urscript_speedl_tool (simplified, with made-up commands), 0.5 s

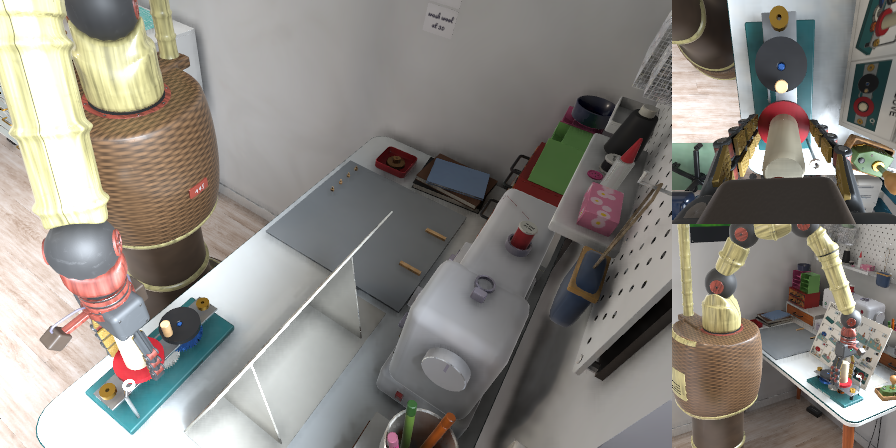R -279 705 358, 0 100 -1, 84 0 -54, 80. Base. Camera 1542, 6 71 70, 100 -8 0

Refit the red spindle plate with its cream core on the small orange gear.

speedl(in_tool([0.001, 0.000, 0.020, 0.00, 0.00, 0.00]), a=5)
rq_move(121)
set_base([0.000, 0.000, 0.000])
